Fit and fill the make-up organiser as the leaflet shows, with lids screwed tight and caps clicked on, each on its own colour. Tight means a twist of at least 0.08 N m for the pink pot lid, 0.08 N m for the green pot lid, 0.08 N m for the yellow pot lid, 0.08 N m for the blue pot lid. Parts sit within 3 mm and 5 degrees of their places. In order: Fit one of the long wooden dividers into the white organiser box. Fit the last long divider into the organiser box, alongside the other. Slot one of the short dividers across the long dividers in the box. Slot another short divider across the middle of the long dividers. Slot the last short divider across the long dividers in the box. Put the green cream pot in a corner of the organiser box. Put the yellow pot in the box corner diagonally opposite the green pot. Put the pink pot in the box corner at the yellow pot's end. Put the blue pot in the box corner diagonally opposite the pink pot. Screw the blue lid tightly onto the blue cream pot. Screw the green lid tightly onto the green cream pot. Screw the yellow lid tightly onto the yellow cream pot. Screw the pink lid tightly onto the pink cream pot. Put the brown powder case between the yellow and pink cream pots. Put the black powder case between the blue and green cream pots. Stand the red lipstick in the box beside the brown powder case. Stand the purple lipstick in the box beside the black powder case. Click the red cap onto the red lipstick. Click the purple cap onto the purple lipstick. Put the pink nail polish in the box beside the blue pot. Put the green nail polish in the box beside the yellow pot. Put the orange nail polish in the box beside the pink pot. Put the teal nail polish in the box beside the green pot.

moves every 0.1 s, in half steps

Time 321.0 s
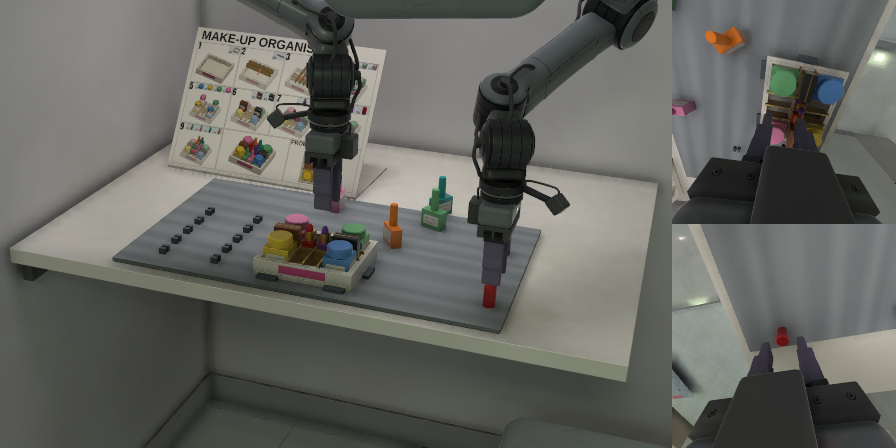C524 R567678608501600500532499595036e618586665 L502664648500600500468500405032e437563661

R498504501e512504491 L509488587500496500500
R499506498e511506489 L509496587500496500500
R498508499e511506489 L509500587500494500500
R498510499e511506489 L510500591500494500500
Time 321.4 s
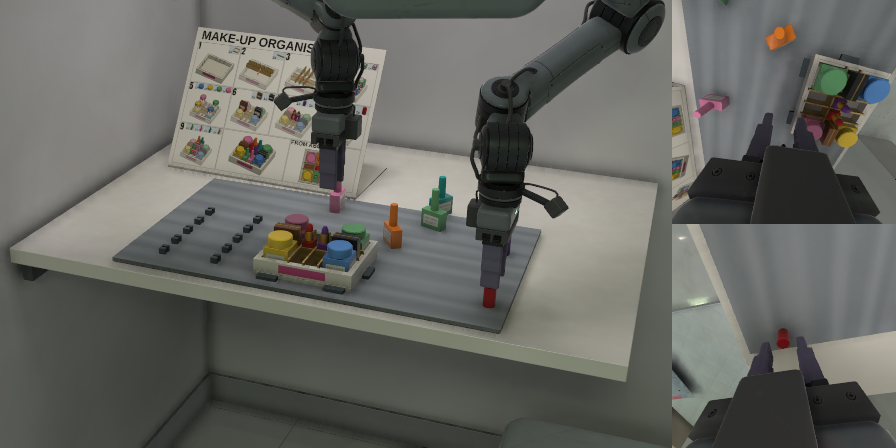C524 R566680608501600500532500595036e620587663 L504663667500600499471499404032e440558664

R498514501e510506489 L510500591500496500500
R498514501 L509502589500496500500
R499514498e508504492 L507502587500496500500
R499514498e511504489 L509500587502496499500
